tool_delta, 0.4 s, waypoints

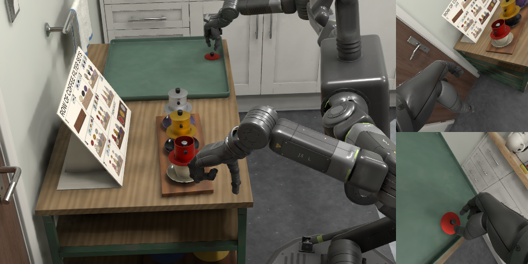R 34 1042 2191, 0 100 0, -57 0 82, 15, tips 15 26 124, 15 69 126, 6 43 74, -10 40 66, -22 40 59. L 23 858 1073, 0 100 0, 87 0 -50, 80, tips 15 1 125, 24 -95 126, 6 -94 125, -10 -40 66, -21 -39 60. Base. Camera 1099, -1 56 83, 100 2 0

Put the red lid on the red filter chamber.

R503499524500500499499t500500500i500500499m500500500r500500499l500500499 L500500500500500500501t500501500i500500500m500500500l500500500 B500500500
